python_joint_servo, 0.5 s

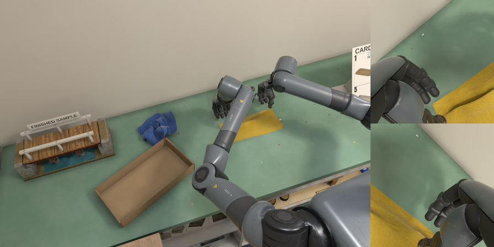R joints 52 38 -44 86 49 -87 45, 653 -141 68, -31 0 -95, 95 2 -31, 28, tips 17 24 124, 26 69 125, 6 69 125, -15 69 121. L joints 57 25 -45 79 43 -88 47, 658 52 68, -30 1 -95, -95 6 30, 28, tips 17 -24 124, 26 -69 124, 6 -69 125, -15 -69 121. Torso joints 652. Camera -50 464 1027, 60 -19 -77, -38 -92 -7
right.servo_j([0.913, 0.655, -0.760, 1.506, 0.859, -1.518, 0.777])
right.gripper.move(0.028)
right.move_thumb(0.017, 0.024, 0.124)
right.move_index(0.026, 0.069, 0.125)
right.move_middle(0.006, 0.069, 0.125)
right.move_ring(-0.015, 0.069, 0.121)
left.servo_j([0.991, 0.432, -0.787, 1.376, 0.756, -1.543, 0.812])
left.gripper.move(0.028)
left.move_thumb(0.017, -0.024, 0.124)
left.move_index(0.026, -0.069, 0.124)
left.move_middle(0.006, -0.069, 0.125)
left.move_ring(-0.015, -0.069, 0.121)
torso.move(0.652)

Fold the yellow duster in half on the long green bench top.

right.servo_j([0.779, 0.784, -0.756, 1.828, 0.696, -1.460, 0.921])
right.gripper.move(0.029)
right.move_ring(-0.015, 0.068, 0.121)
left.servo_j([0.855, 0.534, -0.797, 1.707, 0.574, -1.533, 0.944])
left.gripper.move(0.029)
left.move_thumb(0.017, -0.024, 0.123)
left.move_index(0.025, -0.070, 0.124)
torso.move(0.651)
